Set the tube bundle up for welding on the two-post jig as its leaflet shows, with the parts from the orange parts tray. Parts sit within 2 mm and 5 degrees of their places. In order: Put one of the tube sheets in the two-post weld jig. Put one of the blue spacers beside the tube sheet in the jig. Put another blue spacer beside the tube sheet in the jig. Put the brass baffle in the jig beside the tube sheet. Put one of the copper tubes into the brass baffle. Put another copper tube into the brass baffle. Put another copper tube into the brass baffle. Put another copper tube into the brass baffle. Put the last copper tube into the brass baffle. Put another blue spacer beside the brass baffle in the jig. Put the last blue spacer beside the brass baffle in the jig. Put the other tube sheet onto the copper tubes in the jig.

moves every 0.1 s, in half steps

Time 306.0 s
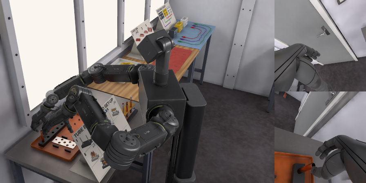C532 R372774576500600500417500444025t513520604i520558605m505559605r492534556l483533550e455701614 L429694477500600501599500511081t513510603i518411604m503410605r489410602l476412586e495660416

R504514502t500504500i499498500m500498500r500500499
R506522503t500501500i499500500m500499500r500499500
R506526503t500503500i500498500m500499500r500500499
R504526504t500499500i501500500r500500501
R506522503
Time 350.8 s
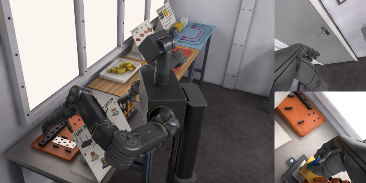C532 R489779638499600501404499527021t512521605i520552606m505556605r492535548l482535543e570689644 L429694477500600500599500511081t513510603i518411604m503410605r489410602l476412586e495660417

Rt500497500l501498503
Ri500503500m500501500r500499503l500499504
Rt500501500r500500502
Rr500500502l500500503
Ri500499500
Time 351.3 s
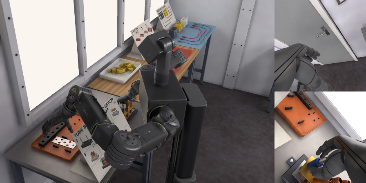C532 R489779638499600501404499527029t512518604i520561605m505560605r492534554l482533549e570689643 L429694477500600500599500511081t513510603i518411604m503410605r489410602l476412586e495660417

Rr500500502
Rl500500501
hold
R501496499
R501482499
R503462500
R503438500
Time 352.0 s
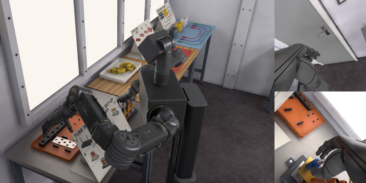C532 R489776638499600501404499527029t512519604i520560605m505560605r492534555l482533550e570687643 L429694477500600500599500511081t513510603i518411604m503410605r489410602l476412586e495660417

R501424499501498501500r500499501
R490438504501494507500
R474460511501488513500t500497500i500503500m500503500
R451482521501480521500i500504500m500504500
R433492531501472527500i500503500m500503500
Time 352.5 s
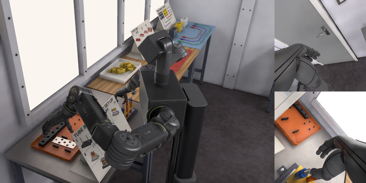C532 R484766640492600501402492520034t512516604i520563605m505563605r492533556l482533550e569678644 L429694477500600501599500511081t513510603i518411604m503410605r489410602l476412586e495660417

R421496536501468533500t500495500i500505500m500505500
R417496537500466535500t500497500i500502500m500502500
R418498536502464537500t500493500i500506500m500506500
R418498533502464534500t500498500i500502500m500502500
R410504527501460524500t501493500i500507500m500507500
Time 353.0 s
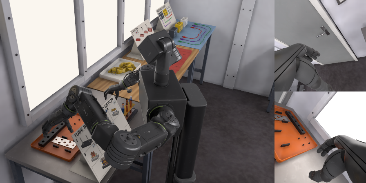C532 R467766647470595497405470496045t512511604i520568605m505568605r492533556l482533550e562686649 L429694477500600501599500511081t513510603i518411604m503410605r489410602l476412586e495660417

R399508519500458511500t501498500i500502500m500502500
R384518500500456503500t500493500i500507500m500507500
R373528482499456496500t500498500i500502500m500502500
R369536464499456493500t500493500i500507500m500507500
R370540450499456493500t500497500i500502500m500502500
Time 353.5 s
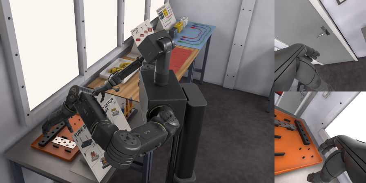C532 R445770647471595487410468471057t513505604i520574606m505574605r492533556l482533550e534688658 L429694477500600500599500511081t513510603i518411604m503410605r489410602l476412586e495660417

R377540434499456493500t500492500i500507500m500507500
R388540419500456492500t500493500i500506500m500506500
R406538404505456490500
R425536392512458489500
R440532378517458486500e388514460
